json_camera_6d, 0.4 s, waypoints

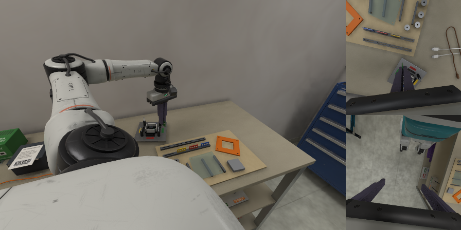R 319 203 32, 0 84 55, -34 -51 79, 128. L -51 28 706, -4 81 59, -77 35 -54, 4. Base. Head 70 33. Camera 1393, 0 -84 -54
{"right": {"position": [0.319, 0.203, 0.032], "rotation": [-0.939, 0.187, -0.287, -0.343, -0.512, 0.787], "gripper": 0.128}, "left": {"position": [-0.051, 0.028, 0.706], "rotation": [0.637, 0.474, -0.608, -0.770, 0.346, -0.536], "gripper": 0.004}, "base": [0.000, 0.000, 0.000], "head": [1.220, 0.575]}

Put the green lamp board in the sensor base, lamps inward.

{"right": {"position": [0.319, 0.203, 0.032], "rotation": [-0.940, 0.187, -0.287, -0.343, -0.512, 0.788], "gripper": 0.128}, "left": {"position": [-0.068, 0.005, 0.752], "rotation": [0.247, 0.602, -0.760, -0.969, 0.135, -0.207], "gripper": 0.000}, "base": [0.000, 0.000, 0.000], "head": [1.219, 0.575]}
